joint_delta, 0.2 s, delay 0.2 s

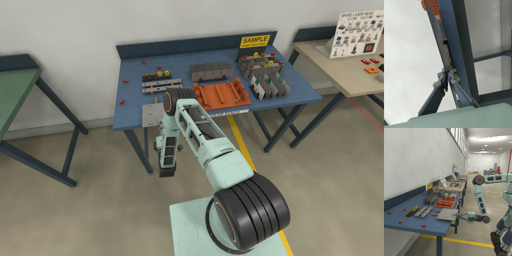R joints -12 90 19 106 13 -110 75, 575 174 19, 100 -1 1, 1 0 -100, 2. Torso joints 402. Base. Camera -7 121 729, 58 -12 -81, -20 -98 0

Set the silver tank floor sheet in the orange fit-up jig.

R511444510559506488492498 B500500500
